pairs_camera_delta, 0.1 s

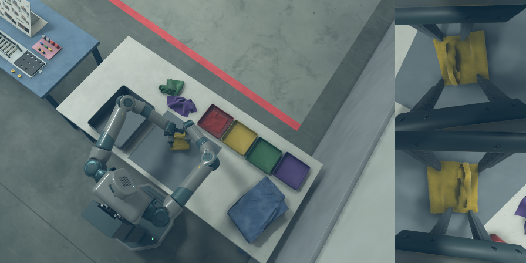R -65 48 2279, -3 33 94, 6 -94 33, 49. L -194 59 2269, -3 33 94, 7 94 -33, 100. Base. Camera 2976, 5 -34 -94

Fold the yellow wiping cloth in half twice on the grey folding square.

R: position x=+1 y=-5 z=-12 rotation rx=+0.3 ry=-0.8 rz=+0.0 grip=-1 | L: position x=+1 y=-1 z=-5 rotation rx=+1.5 ry=+0.7 rz=+0.1 | base forward=+0 left=+0 turn_left=+0.0
